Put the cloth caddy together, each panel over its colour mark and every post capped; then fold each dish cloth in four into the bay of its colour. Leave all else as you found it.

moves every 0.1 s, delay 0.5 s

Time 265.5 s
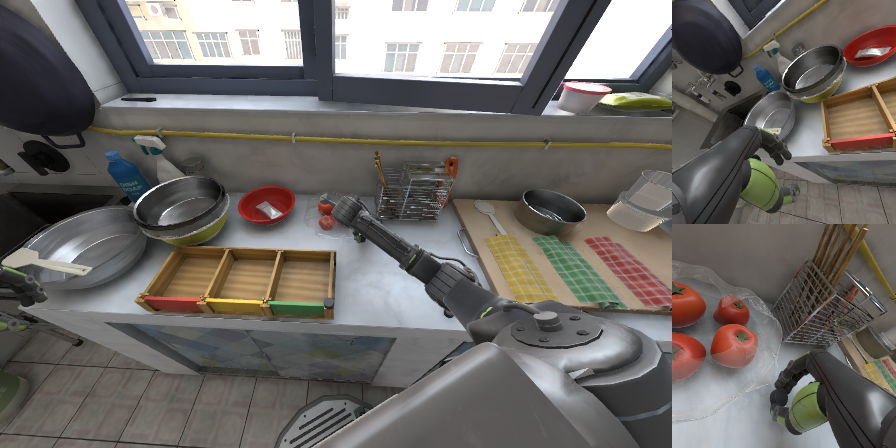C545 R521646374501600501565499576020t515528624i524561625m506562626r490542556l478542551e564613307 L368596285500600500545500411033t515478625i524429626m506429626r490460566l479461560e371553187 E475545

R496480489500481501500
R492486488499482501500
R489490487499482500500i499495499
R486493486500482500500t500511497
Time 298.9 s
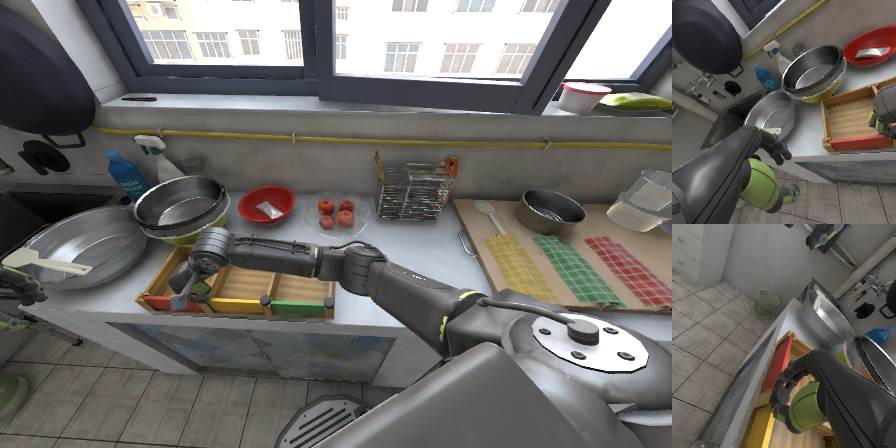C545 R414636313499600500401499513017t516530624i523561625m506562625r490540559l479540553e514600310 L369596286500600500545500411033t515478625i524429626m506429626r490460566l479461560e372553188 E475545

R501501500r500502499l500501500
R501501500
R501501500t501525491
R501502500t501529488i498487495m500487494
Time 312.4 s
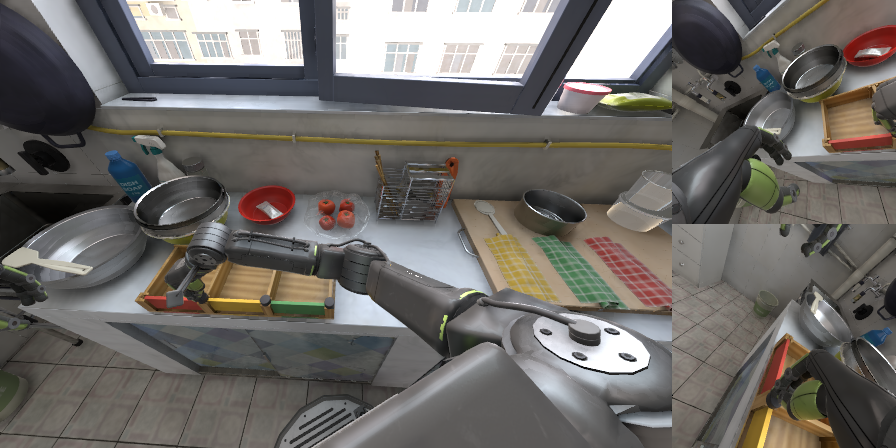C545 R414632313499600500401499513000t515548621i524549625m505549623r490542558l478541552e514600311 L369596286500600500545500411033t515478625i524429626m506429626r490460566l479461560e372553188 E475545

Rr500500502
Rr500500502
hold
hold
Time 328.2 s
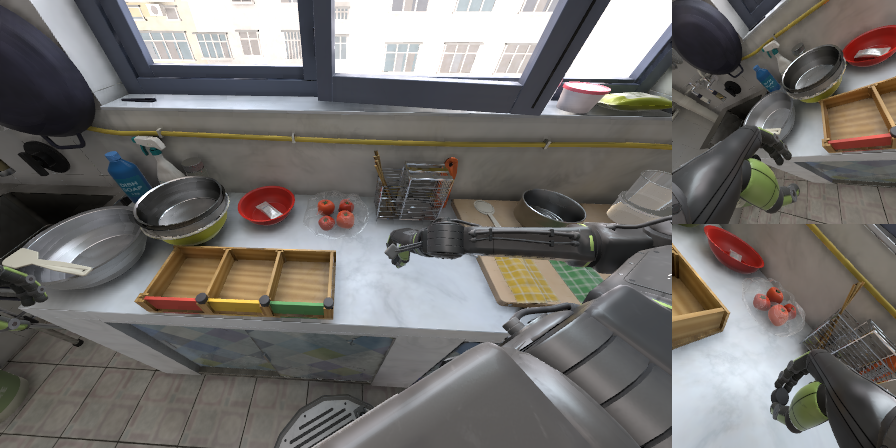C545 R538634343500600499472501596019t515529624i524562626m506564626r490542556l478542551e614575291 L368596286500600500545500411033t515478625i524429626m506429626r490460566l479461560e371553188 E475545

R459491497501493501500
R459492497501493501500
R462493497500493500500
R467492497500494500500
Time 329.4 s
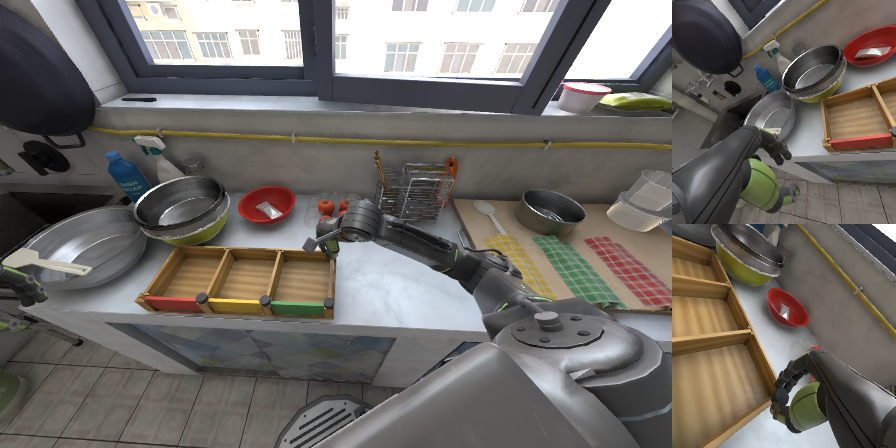C545 R493625341500600500446500584019t515529624i524562625m506564626r490542556l478542551e577605309 L368596285500600500545500411033t515478625i524429626m506429626r490460566l479461560e371553187 E475545

hold
R502499499
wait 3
B502504500
B507514500
B514527501
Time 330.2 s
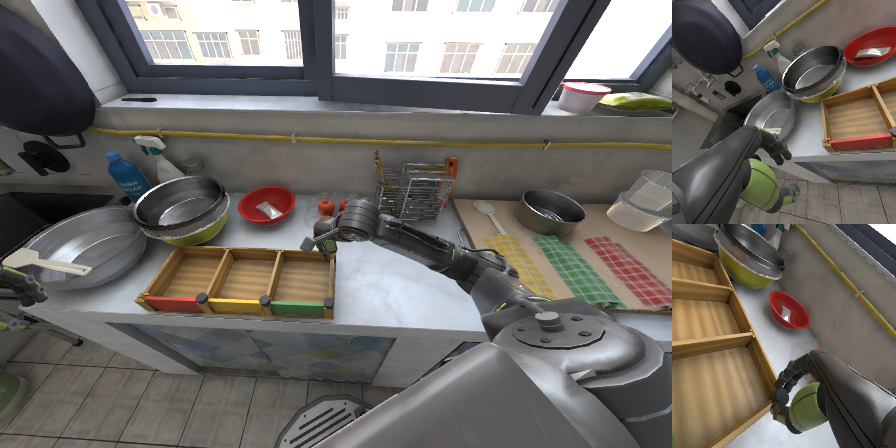C545 R493625341500600500446500584019t515529624i524562625m506564626r490543556l478542551e577605309 L368596285500600500545500411033t515478625i524429626m506429626r490460566l479461560e371553187 E475545

R496499500500500499500 B521539501
B525547501
B527549500
B525546500
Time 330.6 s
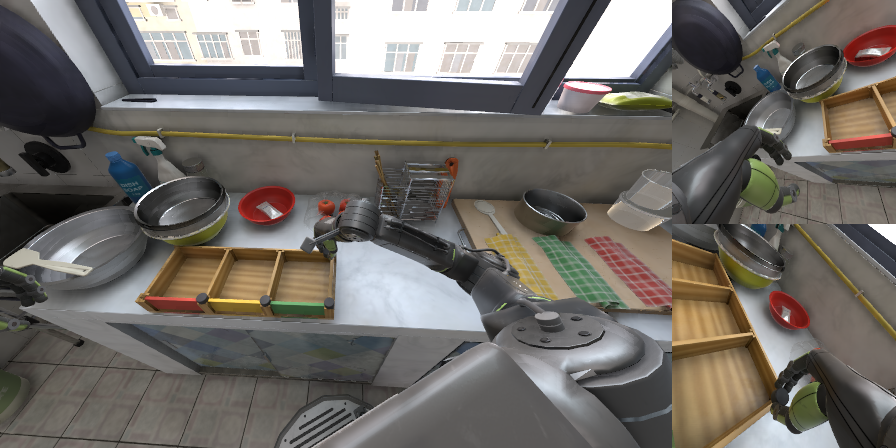C545 R492625341499600500446500584019t515529624i524562625m506564626r490543556l478542551e576605309 L368595286499600500545501411033t515478625i524429626m506429626r490460566l479461560e370553188 E475545

B520538500
B513526501
B506511501
hold
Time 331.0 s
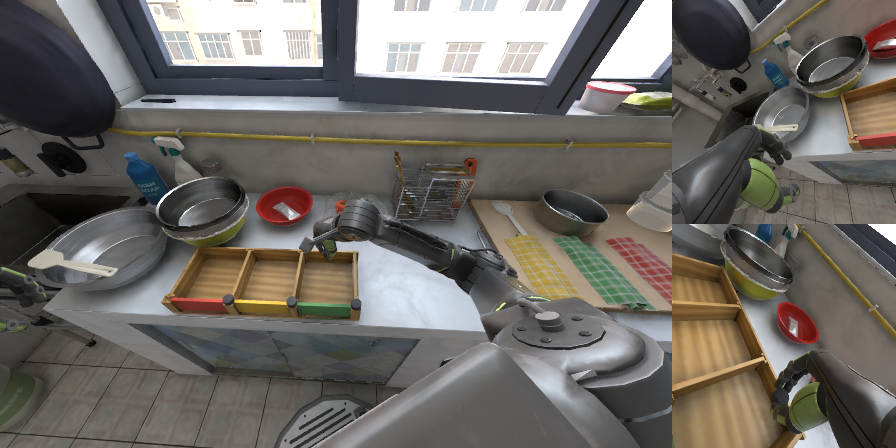C545 R493625341500600500446500584019t515529624i524562625m506564626r490543556l478542551e577605309 L368596285500600500546500411033t515478625i524429626m506429626r490460566l479461560e372553187 E475545

hold
hold
hold
hold
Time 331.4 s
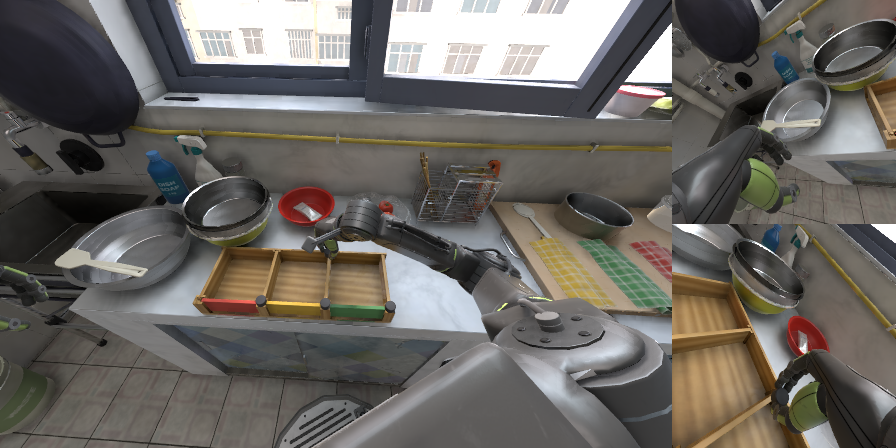C545 R495625341501600500446501584019t515529624i524562625m506564626r490543556l478542551e581604309 L370596285500600500545500411033t515478625i524429626m506429626r490460566l479461560e374553188 E475545

hold
hold
hold
hold
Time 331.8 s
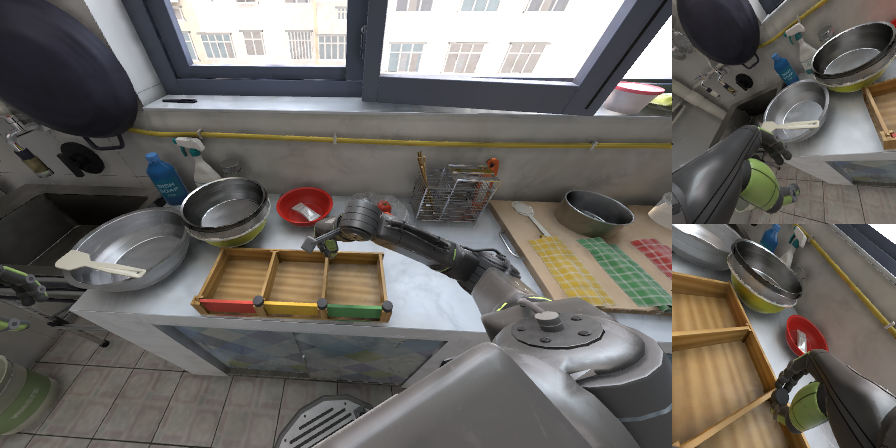C545 R493625341500600499446500584019t515529624i524562625m506564626r490543556l478542551e577605309 L368596285500600500546500411033t515478625i524429626m506429626r490460566l479461560e371553187 E475545

R497499498500499500500
R490499497500497500500
R481499494500494500500
R473499492500492500500
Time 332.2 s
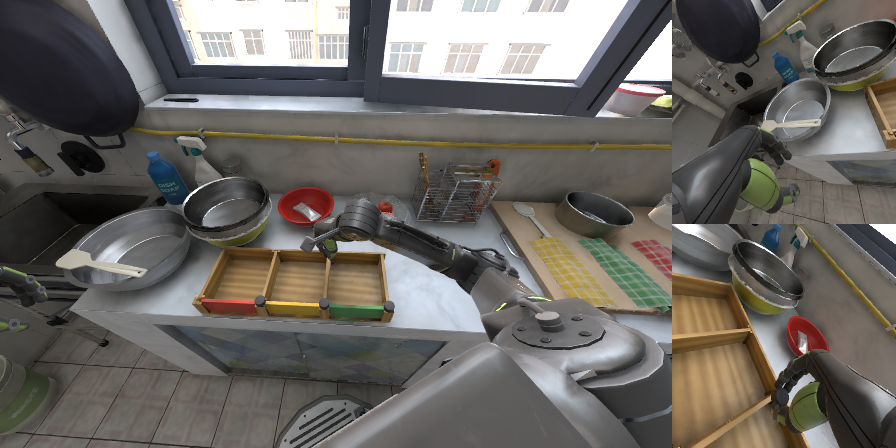C545 R493625341500600500446500584019t515529624i524562625m506564626r490543556l478542551e577605309 L368596285500600500545500411033t515478625i524429626m506429626r490460566l479461560e371553188 E475545

R465500490500490500500
R460500488500488501500
R459499486500488501500
R460498486501488500500
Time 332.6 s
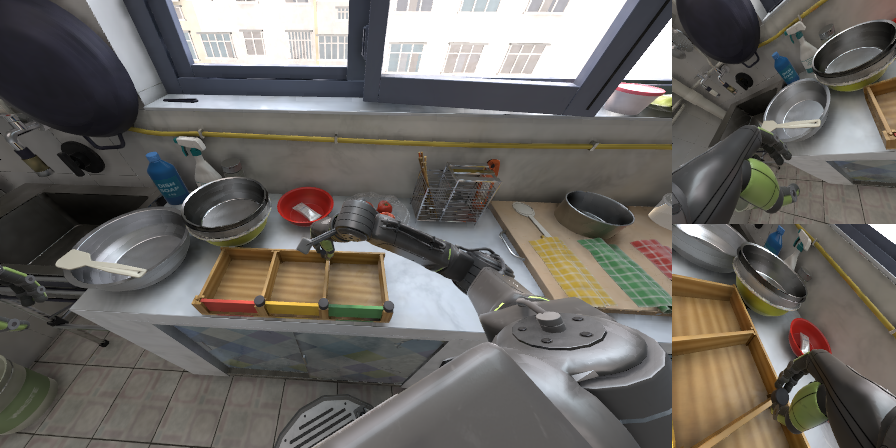C545 R488625340500600499442501582019t515529624i524562625m506564626r490543556l478542551e573605310 L368596286500600500545500411033t515478625i524429626m506429626r490460566l479461560e371553188 E475545

R460498486501488500500
R460498487500488501500
R459498487500488501500
R459499487500487501500t500511498m499493497
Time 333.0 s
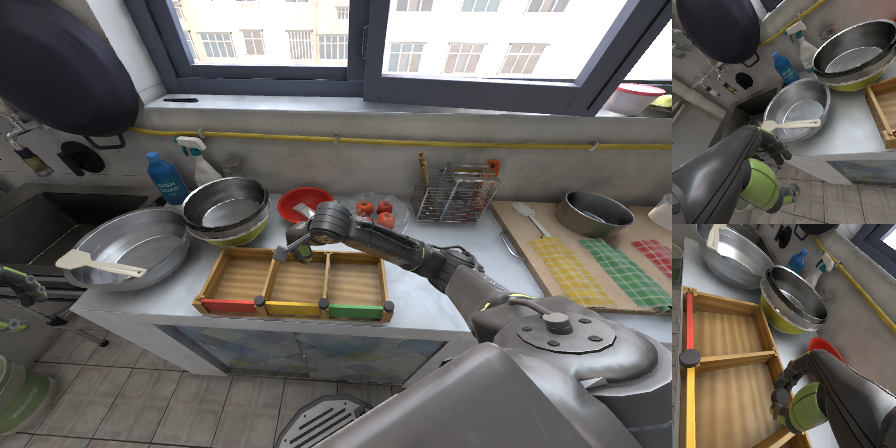C545 R472626335500600499429501571019t515529624i524562625m506564626r490543556l478542551e560607313 L368596285500600500545500411033t515478625i524429626m506429626r490460566l479461560e371553187 E475545

R459500486500488501500t500512497i499494498m499492497
R460500486500489501500t500514497
R461499486500490501500t501515496i499494498m500492497
R462500485500491501500
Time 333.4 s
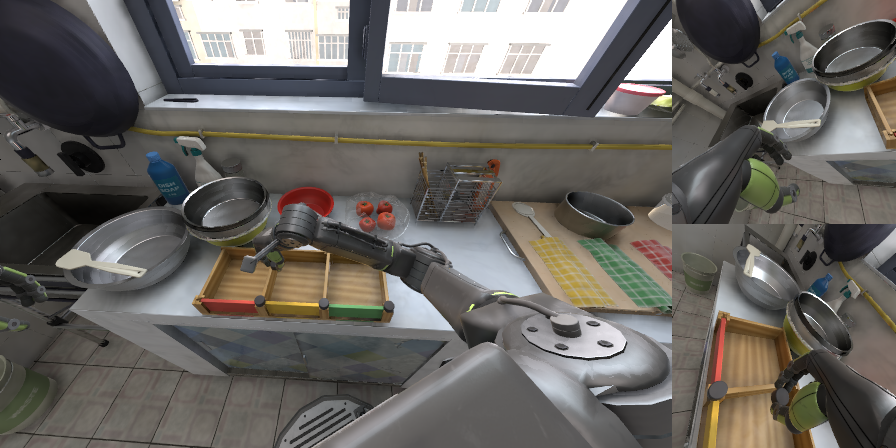C545 R454625329501600500418501557019t515529624i524562625m506564626r490543556l478542551e544607315 L368596285500600500545500411033t515478625i524429626m506429626r490460566l479461560e372553187 E475545

R463501484501493501500i499494498
R464502483501494501500
R466502484500495502500e471492493
R471504486500496501500e477488497
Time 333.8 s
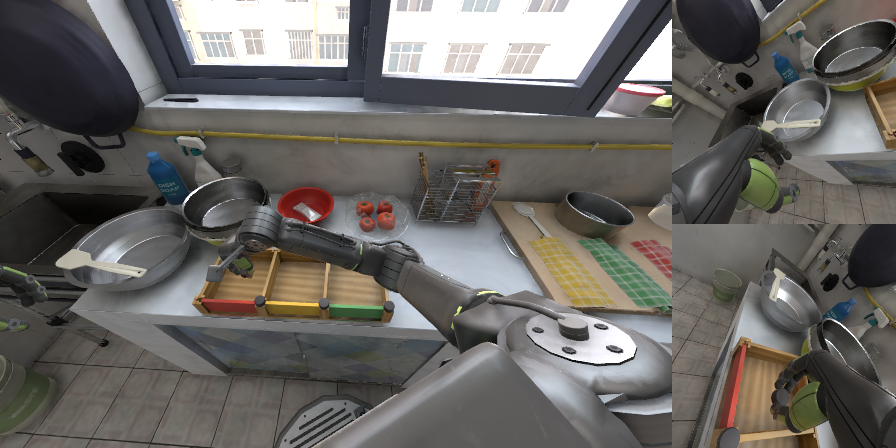C545 R436626323501600499409501542018t515529625i524561625m505564625r490543556l478542551e530605314 L369596285500600500545500411033t515478625i524429626m506429626r490460566l479461560e372553187 E475545

R479505489500497501500e484487500
R486506491e489489501
R491507493e493492501
R494506496e495494501
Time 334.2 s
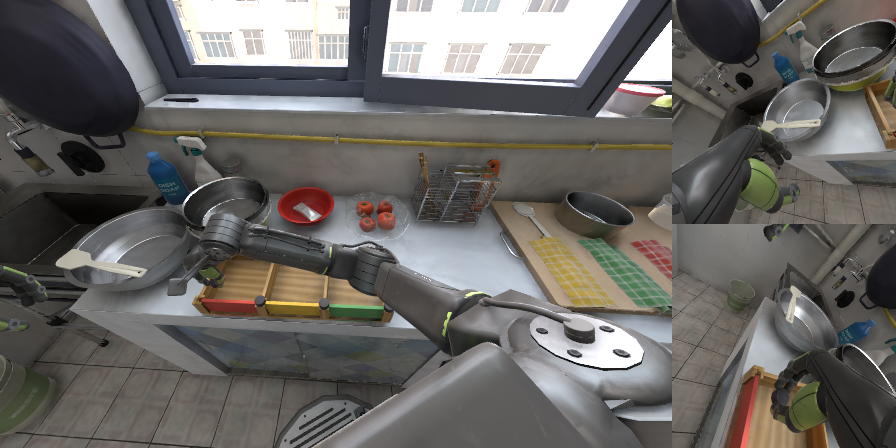C545 R420627316500600500406500533018t515529625i524561625m506564625r490543556l478542551e516601310 L369596285500600500545500411033t515478625i524429626m506429626r490460566l479461560e372553188 E475545

R497503497e497495502
R499502497e498495502
hold
hold
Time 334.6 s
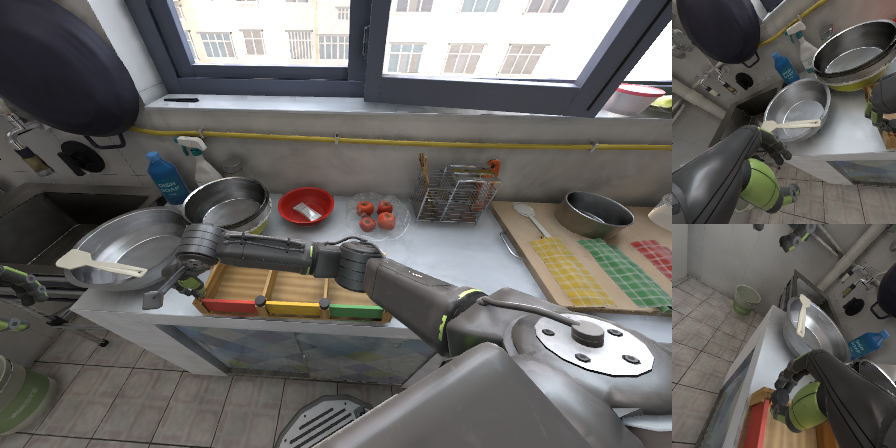C545 R412630313500600500405500530018t515529625i524561625m506564625r490543556l478542551e511597311 L369596286500600500545500411033t515478625i524429626m506429626r490460566l479461560e372553188 E475545

hold
hold
R501500500
R502502500e500495503
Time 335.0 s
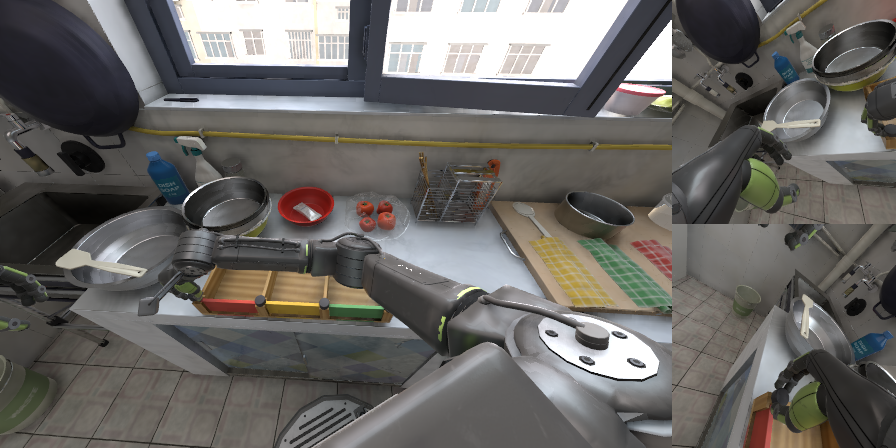C545 R411632312499600500405499530018t515529625i524561625m506564625r490543556l478542551e510595312 L369596286500600500545500411033t515478625i524429626m506429626r490460566l479461560e372553188 E475545

R502503500e500493505
R501503501e500494504
R501503500e499496502
R501502500e499495502
R502502500e499494503
R501501500e499494503
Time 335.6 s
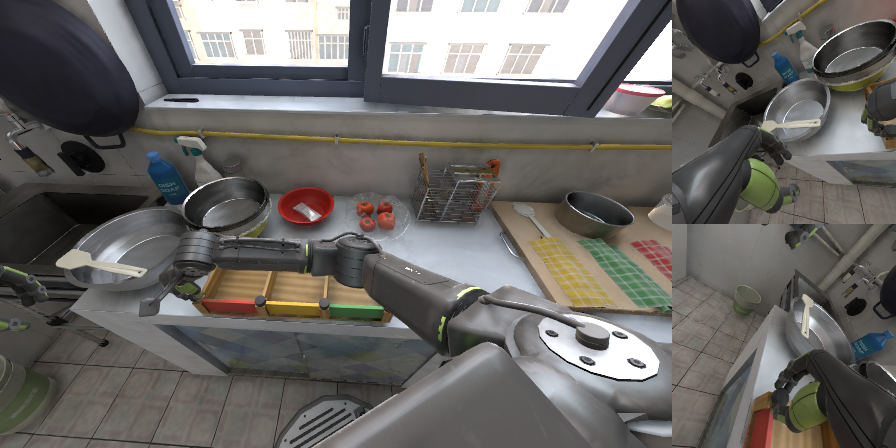C545 R411633312499600500405499530018t515529625i524561625m506564625r490543556l478542551e511594313 L369596286500600500545500411033t515478625i524429626m506429626r490460566l479461560e372553188 E475545

R501501500e499494503
R501501500e499493503
R501501500e499494502
R501501501t500510498i499496499m500494498e499495502
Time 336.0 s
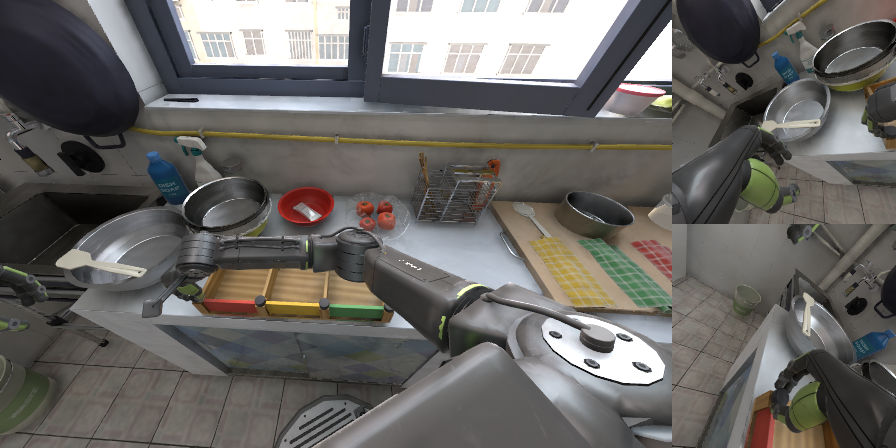C545 R411634312499600500405499530018t515529625i524561625m506564625r490543556l478542551e511592314 L369596286500600500545500411033t515478625i524429626m506429626r490460566l479461560e372553188 E475545

Rt500511497
R501501500
Rt500513496i499495498
Rt500515496i499494498m500493497
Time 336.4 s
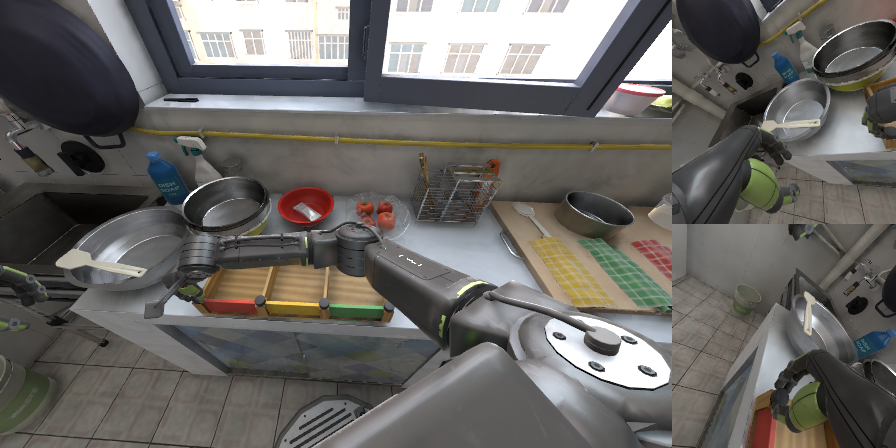C545 R411635312499600500405499530018t515529625i524561625m506563625r490543556l478542551e511589316 L369596286500600500545500411033t515478625i524429626m506429626r490460566l479461560e372553188 E475545

hold
hold
Rt500508498i500497499m500497499
Rt500501500i500501500m500500501
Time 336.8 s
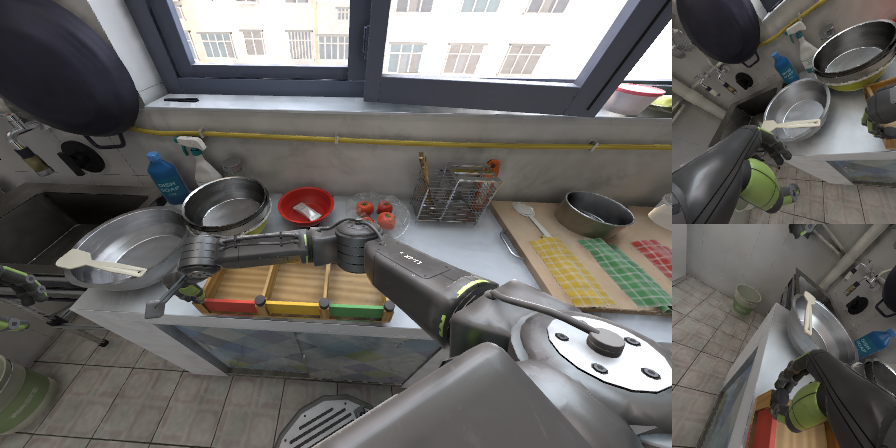C545 R411636312499600500405499530019t515529625i523561625m506563625r490543556l478542551e511588316 L369596286500600500545500411033t515478625i524429626m506429626r490460566l479461560e372553188 E475545

Rt500498500i500502500m500502500
Rt500496500i500504500m500504500
Rt500496500i500504500m500505500
hold
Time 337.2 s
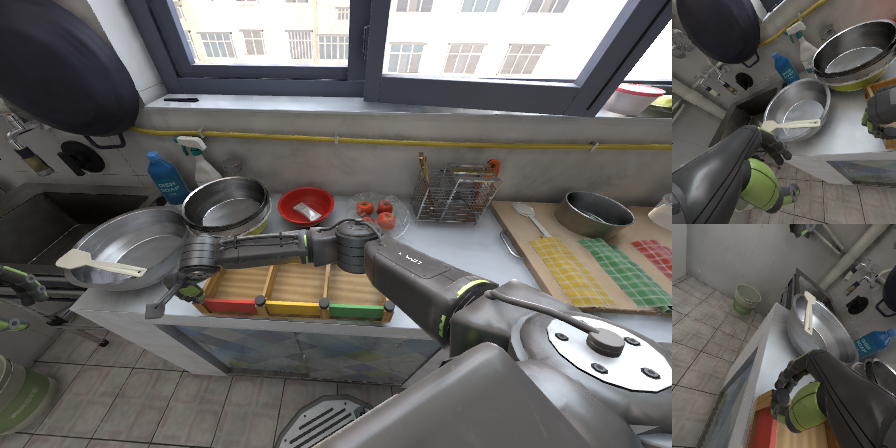C545 R411636312499600500405499530019t515529625i524561625m506563625r490543556l478542551e511588316 L369596286500600500545500411033t515478625i524429626m506429626r490460566l479461560e372553188 E475545

Rt500499500i500503501m500502500r500499504l500499501
Ri500503501l501498505
R501497499t500501499i500502500r500497504l501499504
R501496499t500501500i500501500r500499505l501499506
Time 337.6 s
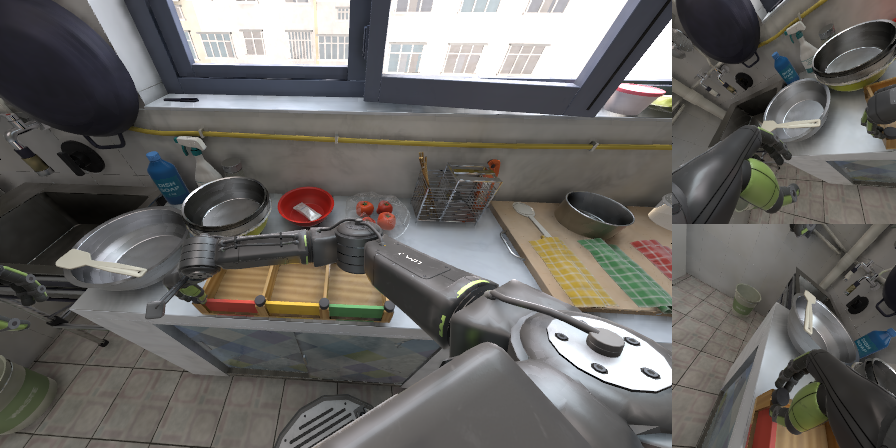C545 R411636312499600500405499530026t515525625i524564625m506567625r490543556l478542551e511588316 L369596286500600500545500411033t515478625i524429626m506429626r490460566l479461560e372553188 E475545

R502494499r500499505
R502493499i500501500r500501503l500499504
R502492500r500500502
R502492500
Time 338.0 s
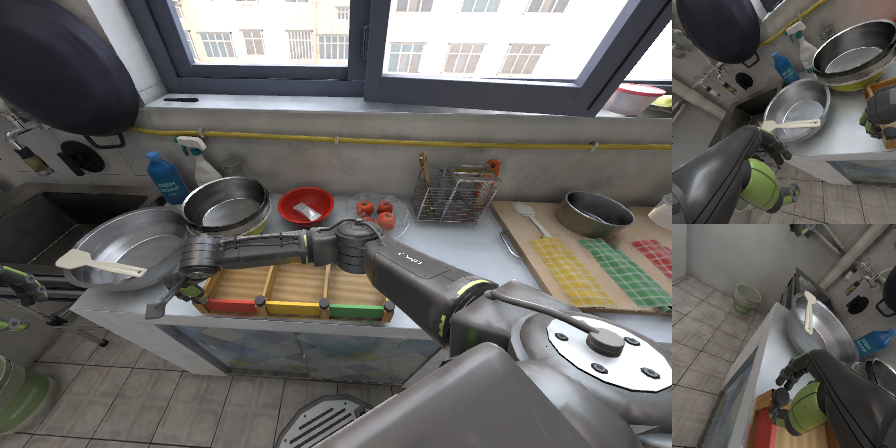C545 R411636312499600500405499530030t515524625i524568626m506569625r490541560l478540554e511588316 L369596285500600500545500411033t515478625i524429626m506429626r490460566l479461560e372553188 E475545

R502493501t500512500i500488500m500488500
R502496501t500509498i499496499m500496499l501500500
R503498501t500505500i500496500m500496500
R502499501t500503499i500497499m500498499
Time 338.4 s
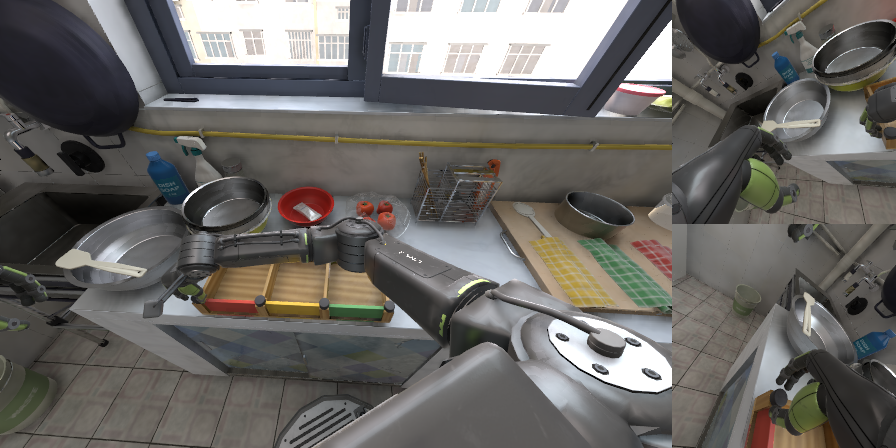C545 R411633312499600500405499530030t515525625i524569625m506569625r490541565l478539559e511587316 L369596285500600500545500411033t515478625i524429626m506429626r490460566l479461560e372553188 E475545

Rt501515495i499490498m500491497r500500498l500500498
Rt500503500i500496500m500496500r500500501l500500501
Rt499500501i500497501m500497501r500500501l500500501
Rt499496503i501499501m500498502
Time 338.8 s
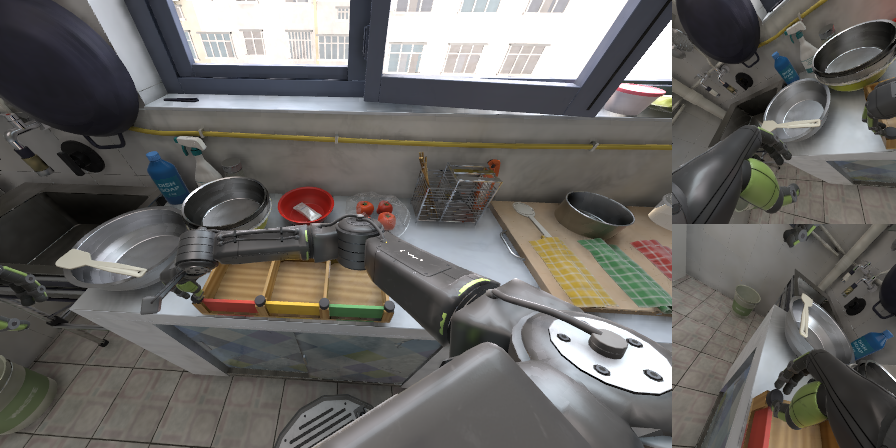C545 R411632313499600500405499530015t516533624i523563625m506563625r490540566l479539559e512587317 L369596285500600500545500411033t515478625i524429626m506429626r490460566l479461560e372553188 E475545

R502499500t500501501i500496500m500496500
Rt500504500i500495500m500495500
Rt500505500i500495500m500495500
Rt501508497i499496498m500497498r500500499l500500499
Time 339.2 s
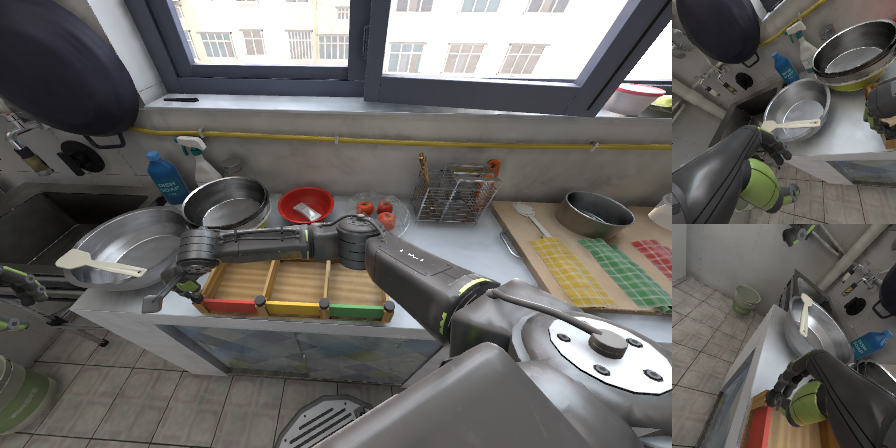C545 R411632313499600500405499530004t515539623i523557625m506557625r490540566l479539560e512587317 L369596285500600500545500411033t515478625i524429626m506429626r490460566l479461560e372553188 E475545

Rr500500498l500500498
Rt501508498i499498499m500497499
Rt501508498i499496499m500496499r500500498l501501498
Rt501509498i499495499r500501498
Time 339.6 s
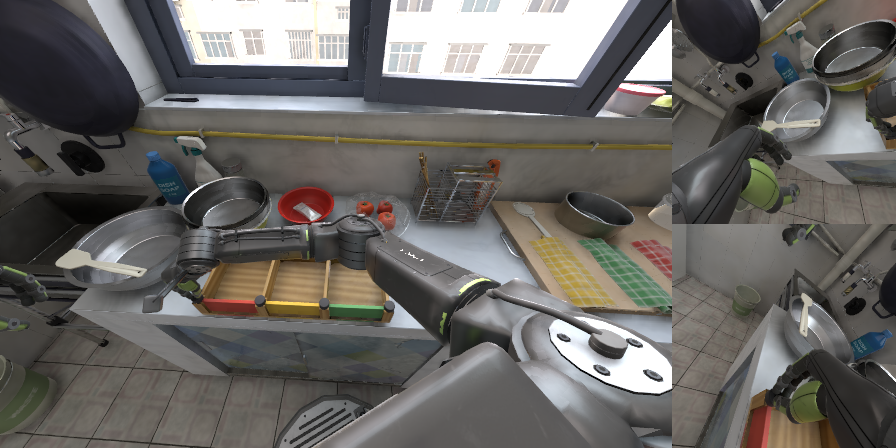C545 R411632313499600500405499530000t515540625i524551626m506551625r490540566l479539560e512587317 L369596285500600500545500411033t515478625i524429626m506429626r490460566l479461560e372553188 E475545

Rt501510496m500496498r500501498l500501498
R501500499t501510496i499494498m500495498
R501501499t501512495m499494497r500500499
R501503499t501512495i498493497m499494497r500500499
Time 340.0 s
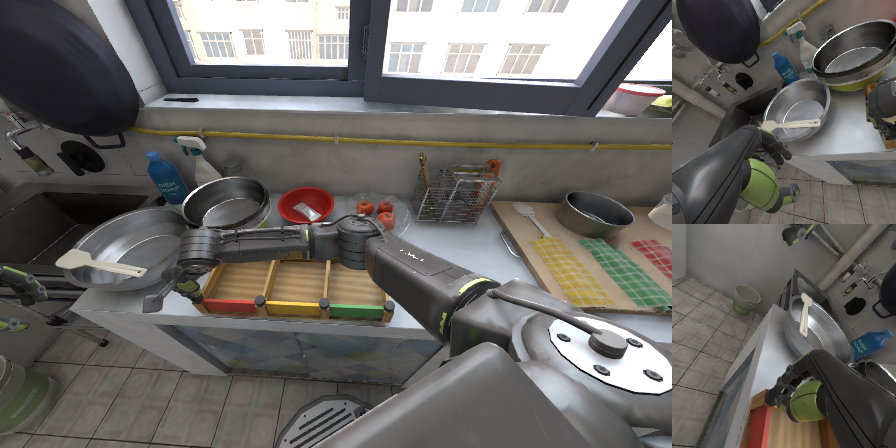C545 R411632313499600500405499530000t515543624i524551625m506551625r490540563l479540557e512587317 L369596285500600500545500411033t515478625i524429626m506429626r490460566l479461560e372553188 E475545

R502504499t501514495m499494497l501500499
R502504499t502515494i498493497m500494497r500500499
R502505500t502516494i498492497m500493497r500500499
R502506500t502517493m500493496r500501498l500500499
R502507500t502518492i497491496m499492495
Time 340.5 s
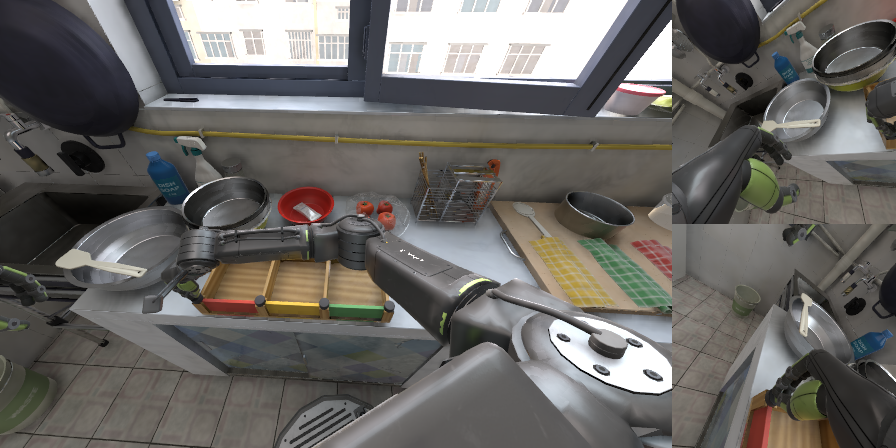C545 R411632313499600500405499530000t515544624i524551625m506550625r490541562l478540556e511587317 L369596286500600500545500411033t515478625i524429626m506429626r490460566l479461560e372553188 E475545

R502508499m499492496
R502509499t502520491i497491496m498491495
Rt503521490i497489495l500500499
R502510500500500499500t503522489m499490494r500500499
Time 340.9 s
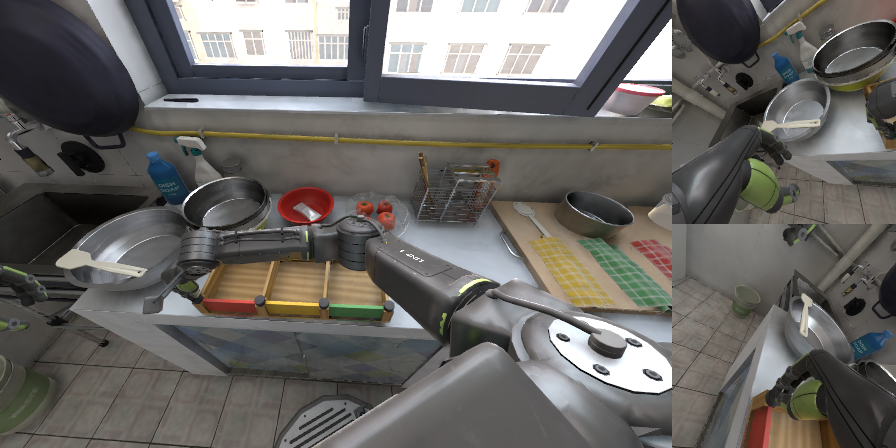C545 R411633313498600500405499530000t515544624i524550625m507550625r490541561l479540555e511587317 L369596286500600500545500411033t515478625i524429626m506429626r490460566l479461560e372553188 E475545

R502511500t503523489l500501499
R502512499t503523489i496489495m500490494
R502513499t503524488r500501499
R502514500t503525488i496488495l500500499
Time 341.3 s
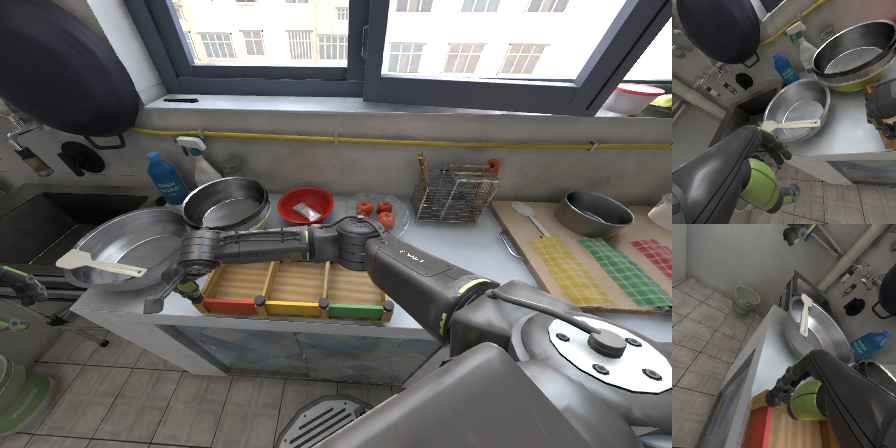C545 R411633313498600500405498530000t515544624i524550625m505549624r490542560l479540554e511587317 L368596286500600500545500411033t515478625i524429626m506429626r490460566l479461560e371553188 E475545

Rt504526487i497487494m499489493
R503515501t504527486m499488493r499500499
Rm499490494
Rt504524487m500490494
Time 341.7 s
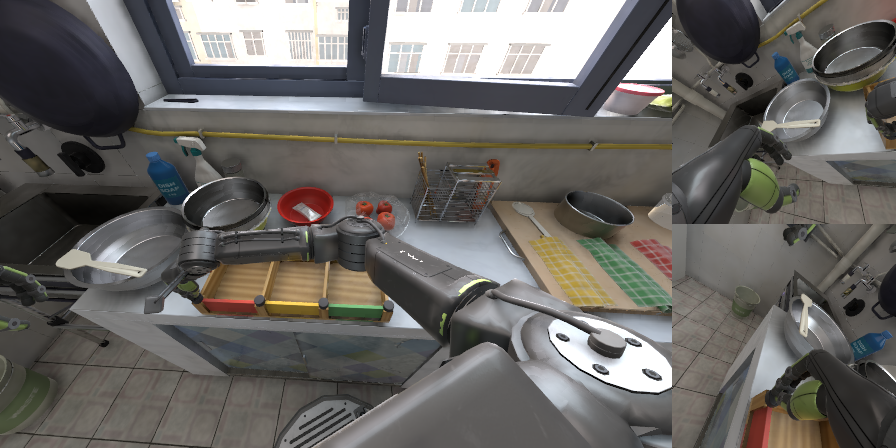C545 R410633313498600500405498530000t515545623i523549625m507548624r490542559l478541553e510588317 L368595286500600500545500411033t515478625i524429626m506429626r490460566l479461560e371553188 E475545

Rt503524486r500501499l501501499
Rt502521488i496493497
R504512501t502522488r500500499
R504510501
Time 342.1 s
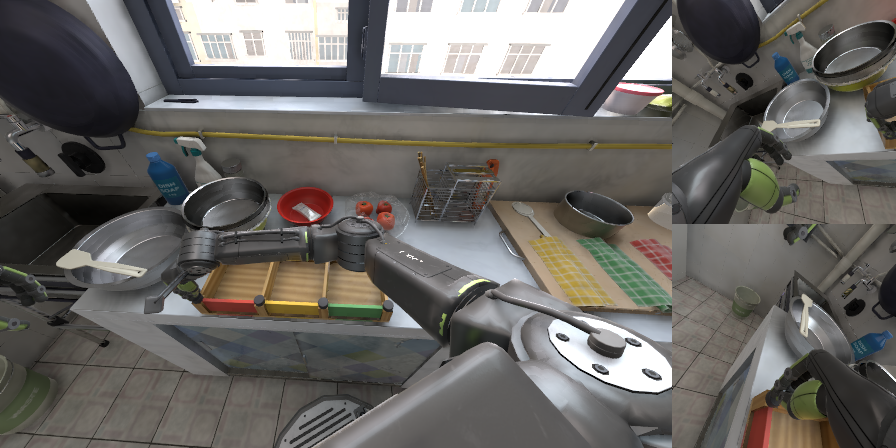C545 R410633313497600500405498530000t516551621i524544623m505546623r490542557l478541552e510588317 L368596286500600500545500411033t515478625i524429626m506429626r490460566l479461560e371553188 E475545

R504508500t502520489i496494497m499491495
R504505500t502519490m499492495
R503502501t502516491i496495497m499493496r500500501l500500501
R503499501t501504497i498500499m500500499r500500502l501499504
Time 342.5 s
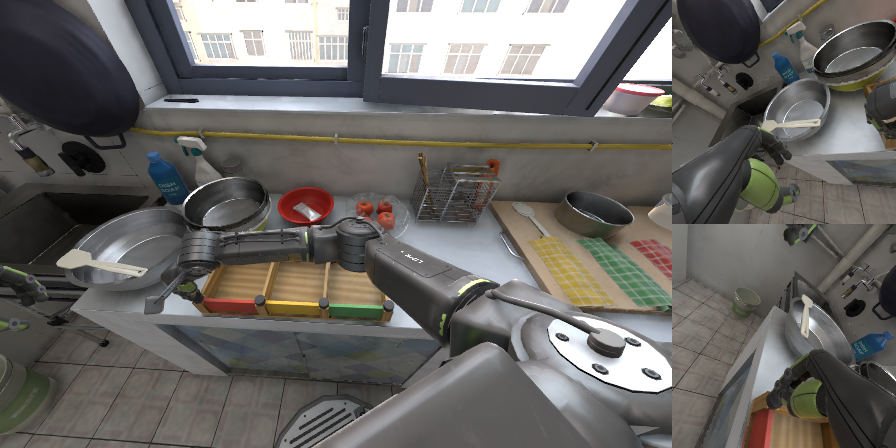C545 R410633313497600500405498530000t516551621i525544623m506546623r490543557l478542551e511588317 L368595286500600500545500411033t515478625i524429626m506429626r490460566l479461560e371553188 E475545

R502498501t500485502i500511501m501513502r500498506l501497505
R502497500t500477504i500517502m502517503r501496506l500499503
R501496498t500478504i501514502m501516503r500498506l500500502
R501496498t500474506i500515502m501517504r500500504l500500502
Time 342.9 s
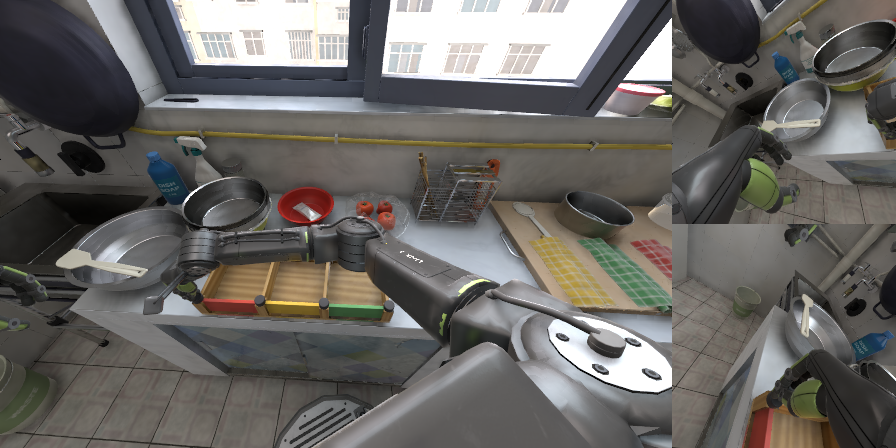C545 R411633313498600499405499530000t515551621i524546623m505546623r490543557l478542551e511588317 L369596286500600500545500411033t515478625i524429626m506429626r490460566l479461560e372553188 E475545

R500497498i500509500m501509501r500500502
R500499498t500494500r500501501l500500502
R501502499l500500502
R502505499
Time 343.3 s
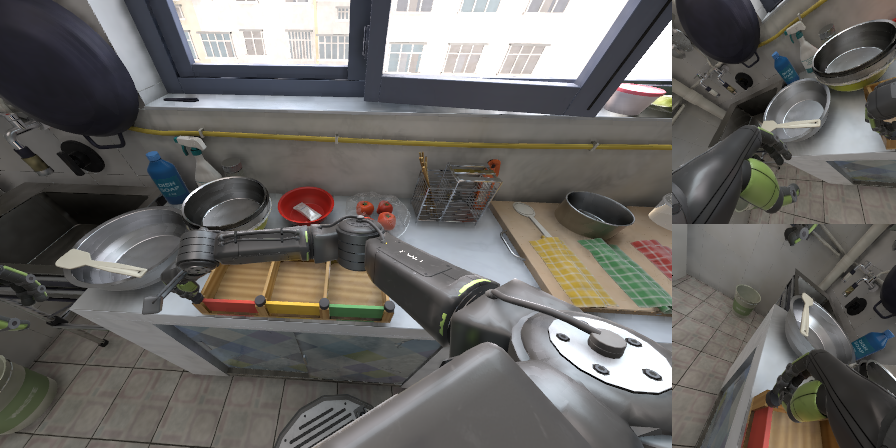C545 R411632313499600500405499530008t515538623i524560625m506560624r490539564l478540556e511587317 L369596286500600500545500411033t515478625i524429626m506429626r490460566l479461560e372553188 E475545

R502505500
R501505500
R501504500l501499500
R501504499
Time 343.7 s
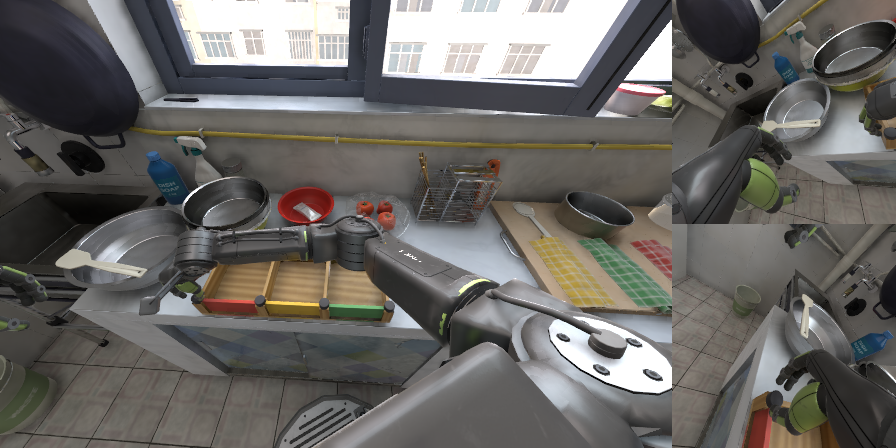C545 R411632312499600500405499530029t515525624i524569625m506569625r490540566l478540559e511587316 L369596286500600500545500411033t515478625i524429626m506429626r490460566l479461560e372553188 E475545

hold
R501501500
hold
hold
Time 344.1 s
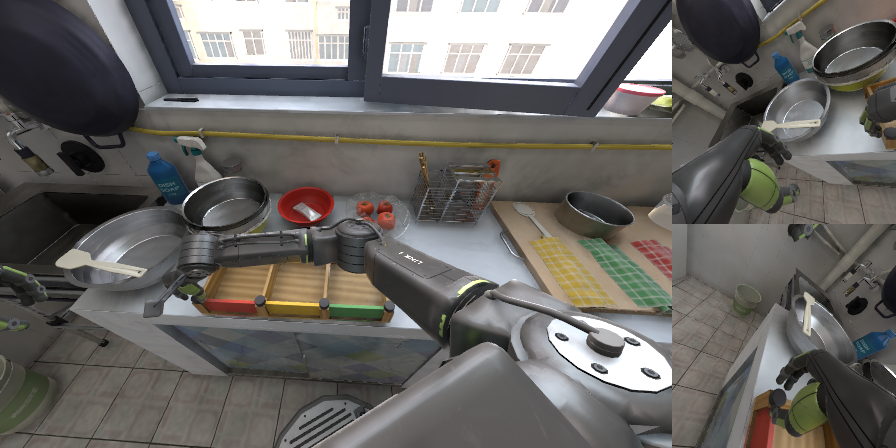C545 R411635312499600500405499530029t515525624i524569625m507569625r490541566l479539559e511588316 L369596285500600500545500411033t515478625i524429626m506429626r490460566l479461560e372553188 E475545

hold
Rt500504500i500496500m500495500
hold
Ri500496500m500494500
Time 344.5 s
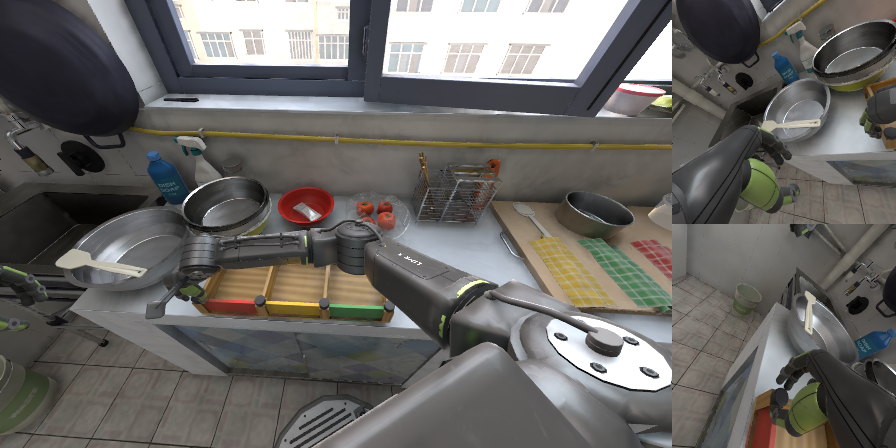C545 R411636312499600500405499530029t515525624i524569625m507569625r490541566l479539559e511589316 L369596285500600500545500411033t515478625i524429626m506429626r490460566l479461560e372553188 E475545

Rt500498500i499496500m500494500
Rt500498500i500496500m500497500
Ri500496500m500500499
Ri500496500
Ri500495500
Rt500503500i499499500m500498500
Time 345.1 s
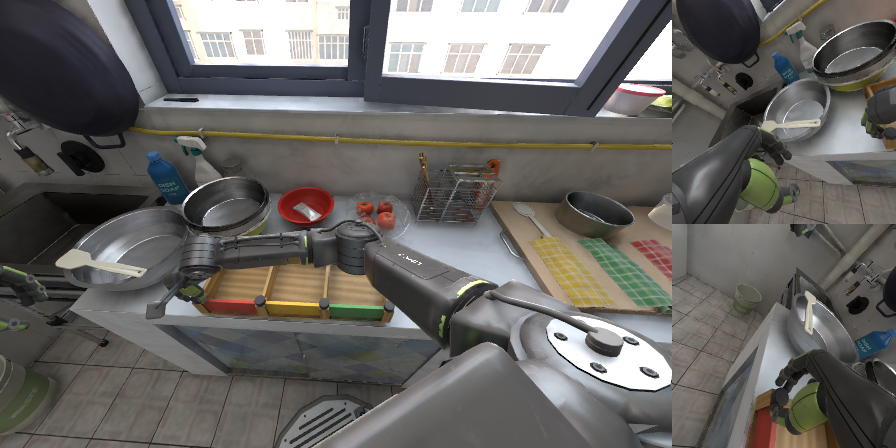C545 R411636312499600500405499530023t515527624i524565625m507564626r490541566l479539559e511589316 L369596286500600500545500411033t515478625i524429626m506429626r490460566l479461560e372553188 E475545

Rt500504499r500500498l500501499
Ri499500499m500497499l500501498
Ri500499499r500500497
Rt500502500i500498499
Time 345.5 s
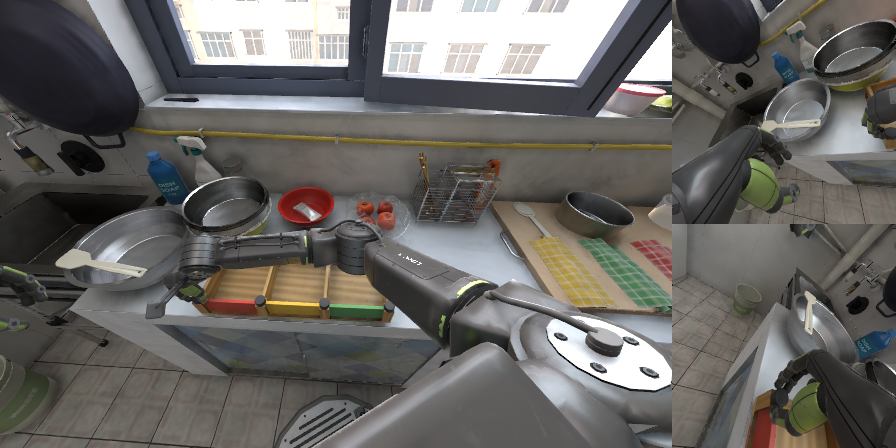C545 R411636312499600500405499530023t515525624i524561626m507563625r490541566l479539559e511589316 L369596285500600500545500411033t515478625i524429626m506429626r490460566l479461560e372553188 E475545

R502498499l500500499
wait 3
R502497500
R502496500
R502495500i500499500
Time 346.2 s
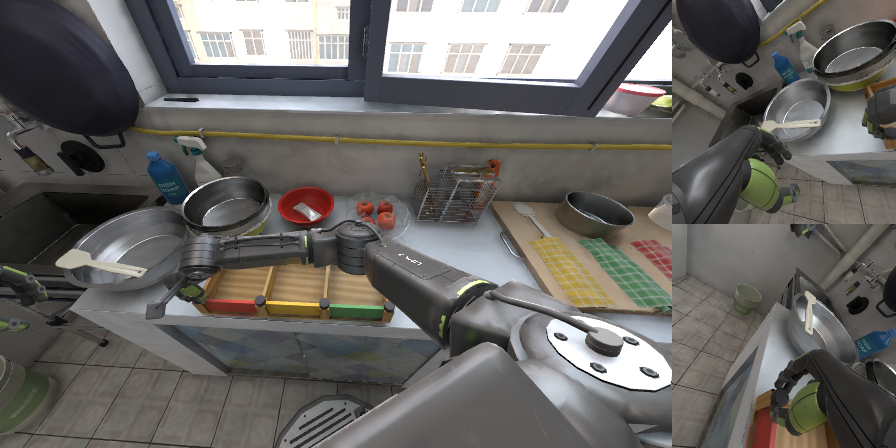C545 R411636312499600500405499530021t515526624i524562625m507563625r490540563l479540557e511589316 L369596285500600500545500411033t515478625i524429626m506429626r490460566l479461560e372553188 E475545

R502495499
R502495499
R501496500i499498499
R501496500
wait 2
